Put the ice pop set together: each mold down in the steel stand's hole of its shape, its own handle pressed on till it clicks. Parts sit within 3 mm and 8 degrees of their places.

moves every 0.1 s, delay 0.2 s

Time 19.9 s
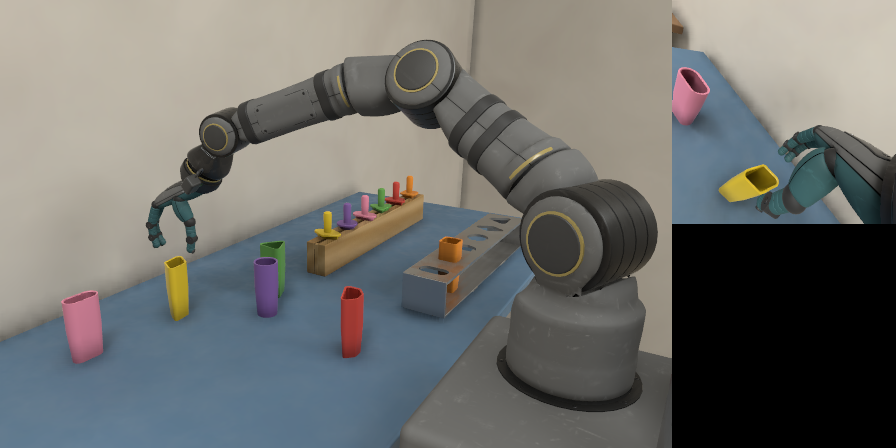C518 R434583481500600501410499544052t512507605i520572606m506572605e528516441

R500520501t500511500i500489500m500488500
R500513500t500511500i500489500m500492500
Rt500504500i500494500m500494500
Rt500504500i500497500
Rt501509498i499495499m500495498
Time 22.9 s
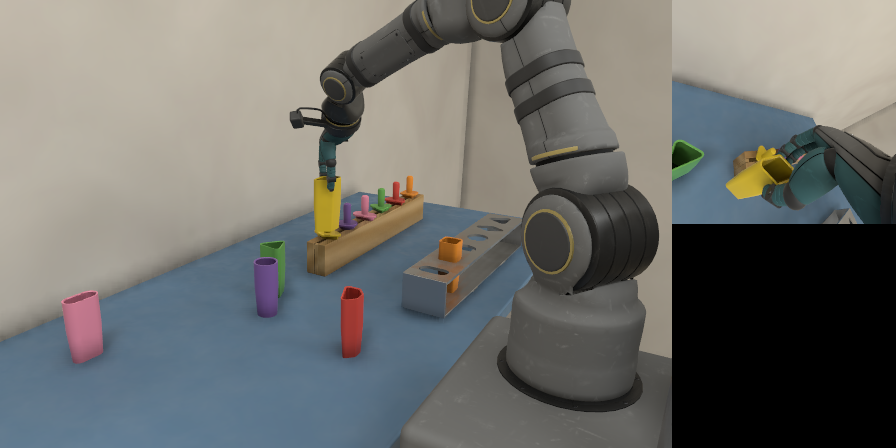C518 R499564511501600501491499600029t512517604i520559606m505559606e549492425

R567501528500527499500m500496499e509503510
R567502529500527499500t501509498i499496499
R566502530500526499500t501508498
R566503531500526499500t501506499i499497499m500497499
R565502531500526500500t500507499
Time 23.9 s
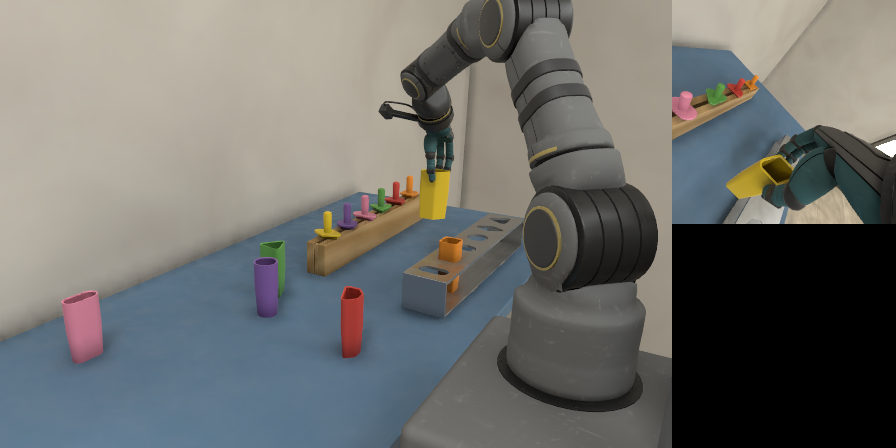C518 R551565535501600500558500581029t512517604i520559605m506559605e555498436

R564508529501526499500
R557513525500524500500t501512498
R544520519500519500500
R529521512500513500500
R515515507
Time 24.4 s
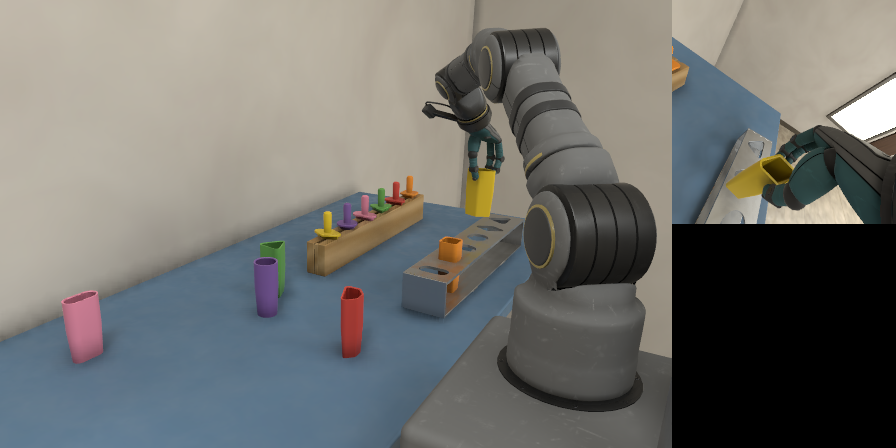C518 R576568546501600499583500556029t512518604i520559605m506559605e558510450

R506507503501503499500t501511498m499495498
Rt501510498i499495499
hold
Rm500495499
Rt501511498
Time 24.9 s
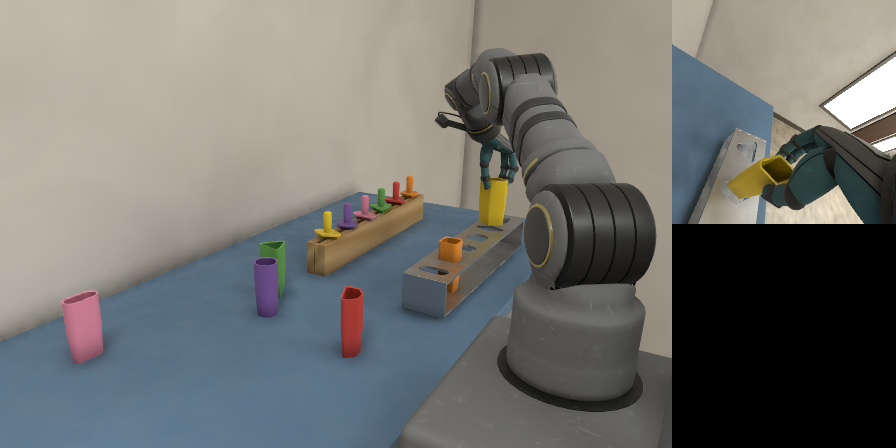C518 R582573549501600500587499549029t512517604i520559605m505559605e560518455

Rt501512498i499494499
R498499499
Rt501511498
Rt501510498
Rt500509498i500495499
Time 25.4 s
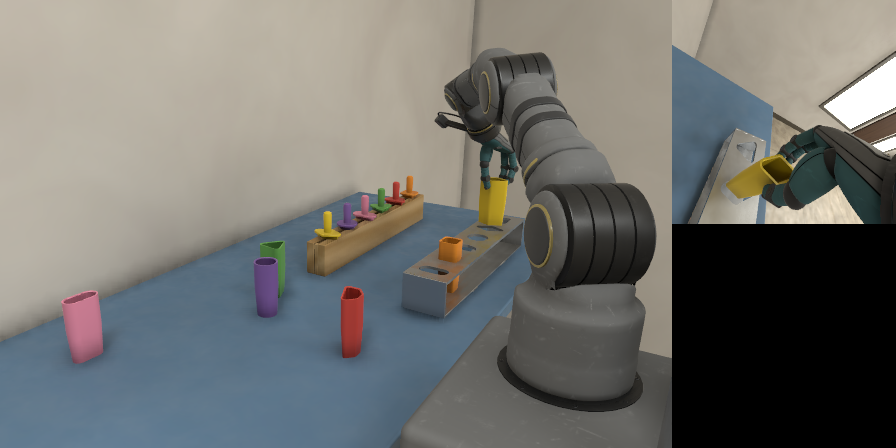C518 R581573548502600500587499549029t513518605i520559606m506559606e560518455

hold
hold
R499501500
R499504500500501499500t501510498
R500510499t501511498
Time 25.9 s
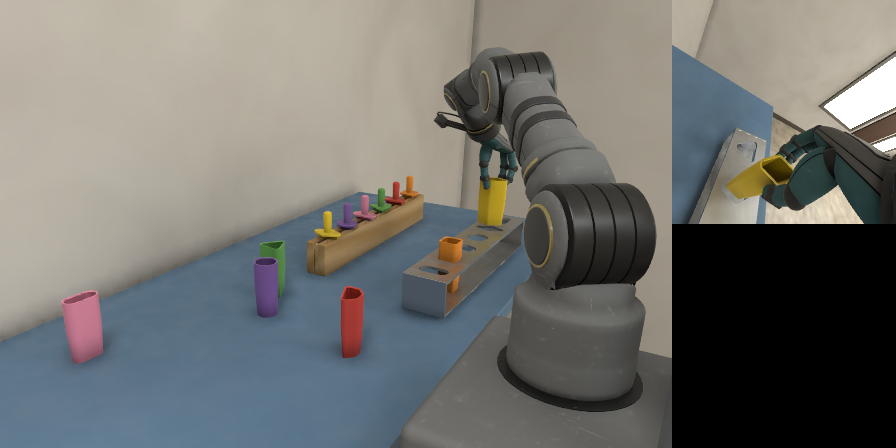C518 R581573548502600500587499549030t512517604i520559606m506559606e560518454

R500516499
R500522499
R499527499
R499530499
R499530499
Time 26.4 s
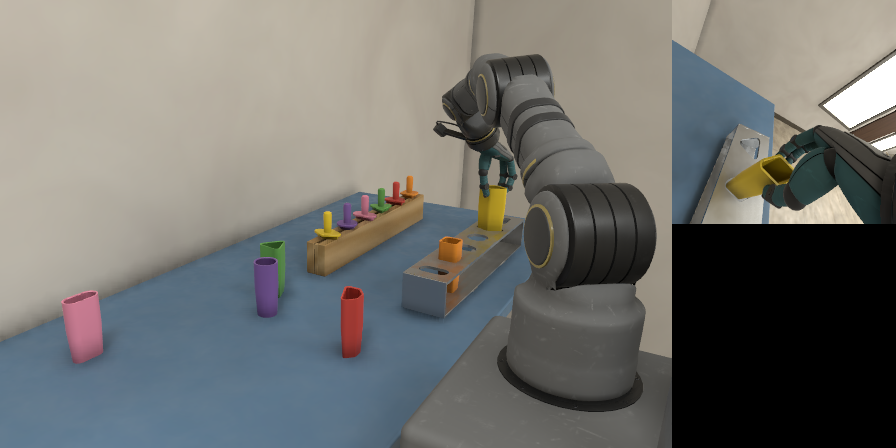C518 R581578548502600500588498548029t512517604i520559606m506559606e559519455

R500526500
R500522501
R500516501
R499510500t501508499i499496499m500496499
Rt500503500i500499500m500499500
